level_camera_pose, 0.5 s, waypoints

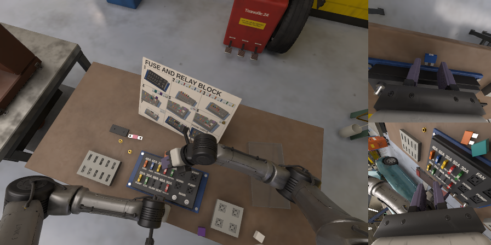R -59 638 90, -69 71 -14, 69 71 14, 19. L -100 774 -64, 0 100 0, -95 0 32, 39. Base. Head -11 69. Camera 1660, 0 93 36, 100 0 0
R485659273431571486569571514019 L475694234500600500405500532039 B500500500 E500500

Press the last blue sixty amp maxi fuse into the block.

L474702234500600500405500530039
